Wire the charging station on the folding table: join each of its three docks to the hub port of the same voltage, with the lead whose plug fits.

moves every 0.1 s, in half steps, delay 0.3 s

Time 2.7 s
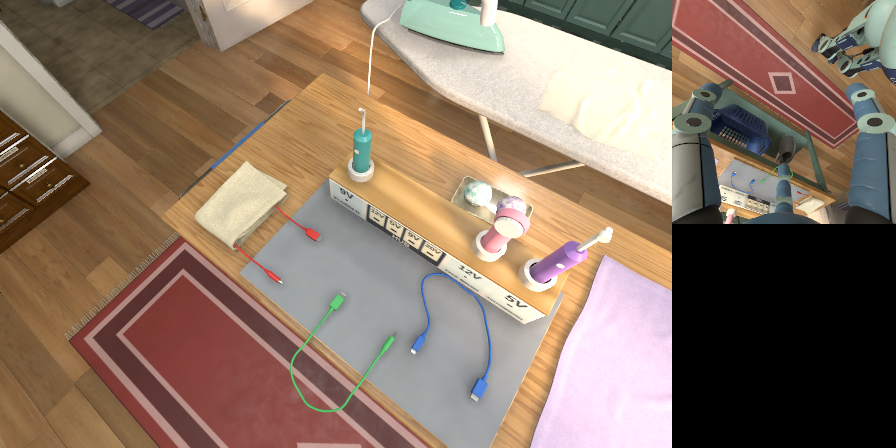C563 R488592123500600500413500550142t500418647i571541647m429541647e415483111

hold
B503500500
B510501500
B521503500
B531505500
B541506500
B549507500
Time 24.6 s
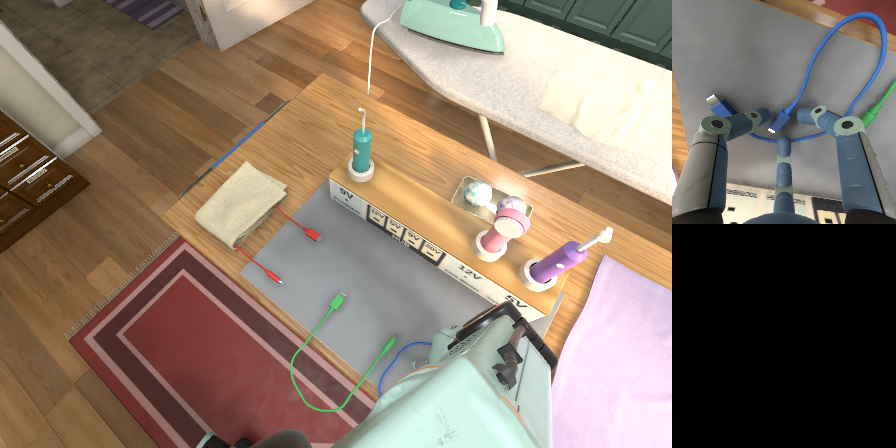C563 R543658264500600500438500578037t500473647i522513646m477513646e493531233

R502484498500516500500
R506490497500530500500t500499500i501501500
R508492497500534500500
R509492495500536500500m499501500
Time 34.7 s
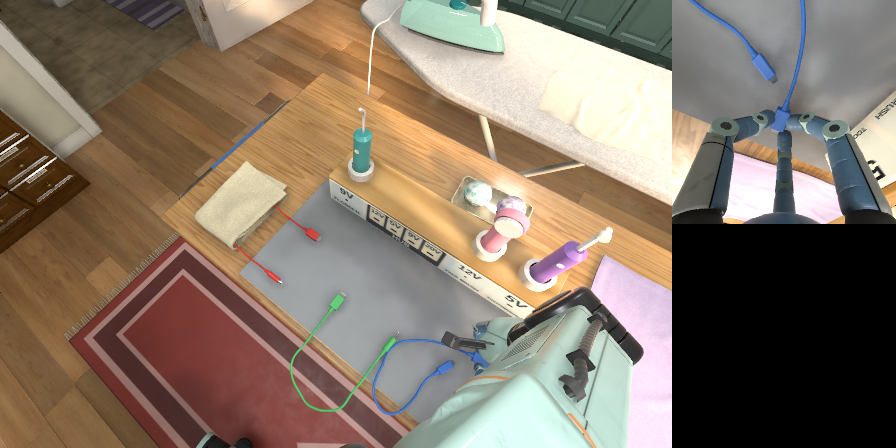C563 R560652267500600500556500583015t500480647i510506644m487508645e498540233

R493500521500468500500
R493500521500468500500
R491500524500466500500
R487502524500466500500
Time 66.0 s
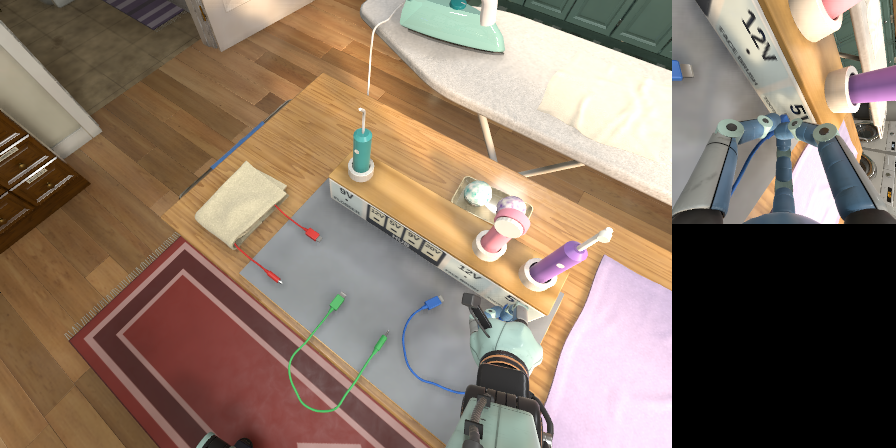C563 R571648283544565563589462477004t500487646i497498636m488506645e499535226

R505502509
R505500509t499521487i499499500
hold
hold
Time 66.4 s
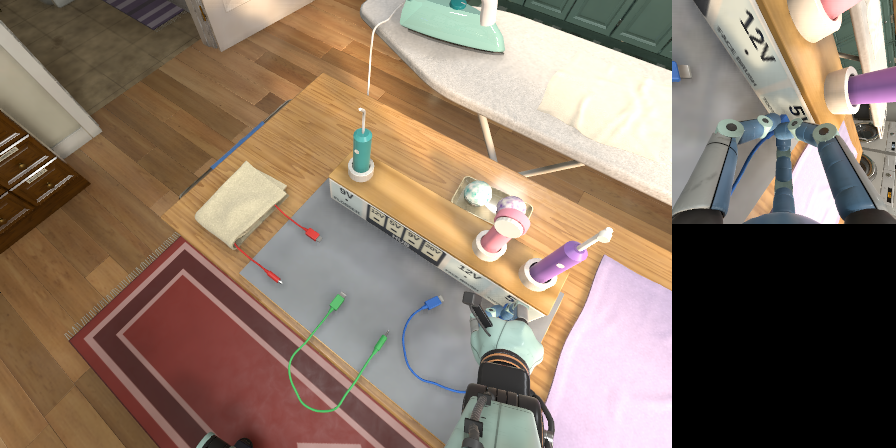C563 R571648284544565563590462477005t500487646i497498636m488506645e500535226

R505502509
R507502509
Rt499521487i500500501
R508500511
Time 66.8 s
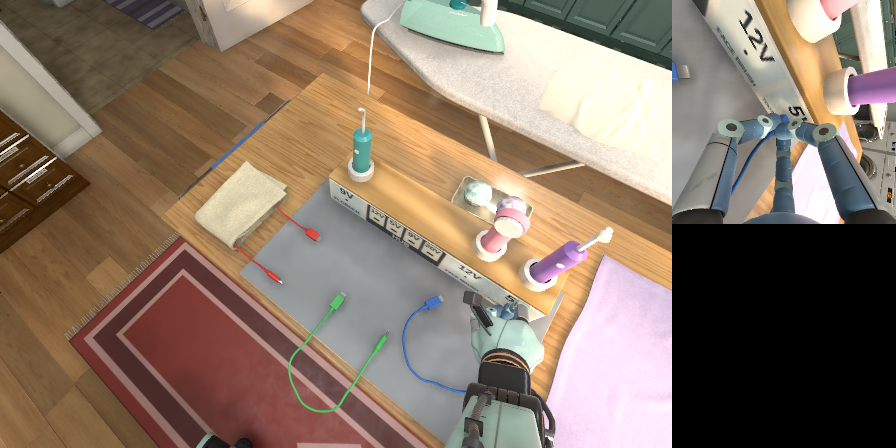C563 R571648284544565562590462477005t500487646i497498636m488506645e500535226

hold
R508502511
R508502513
Rt499520488
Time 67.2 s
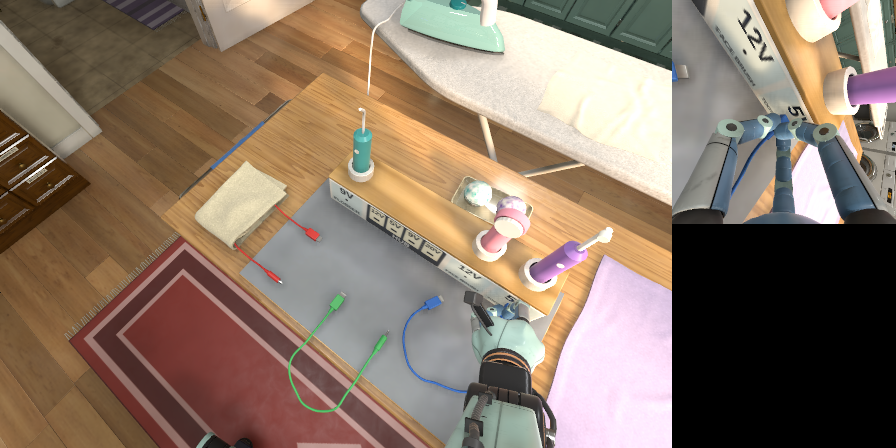C563 R571648284544565562590462477004t500487646i497498636m488506645e500535226

hold
hold
Rt499521488i500500502
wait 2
Rt499521487i501500502m521482483
Rt499521487
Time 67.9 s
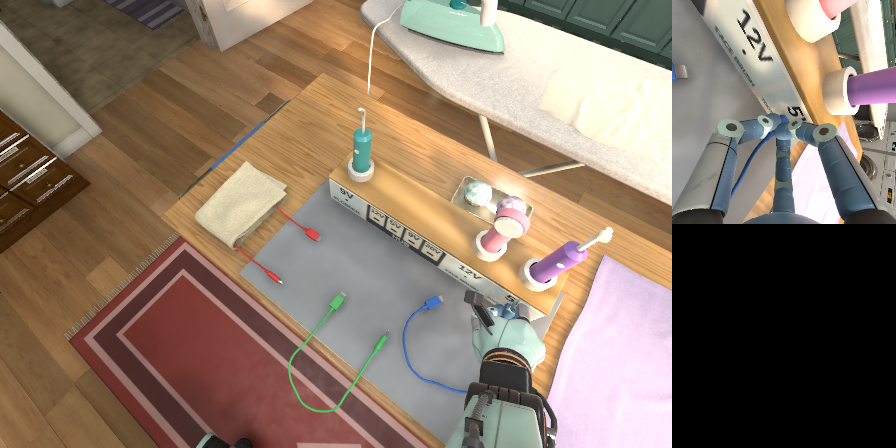C563 R571648284543565562590462477005t500487645i497498637m488506645e500536226

R506502511t499521487
R505502509t499521488
R503502508t499521488
R503502506t499521488
R503502504t499521487
R500500502t499521487
R500500502t499521487
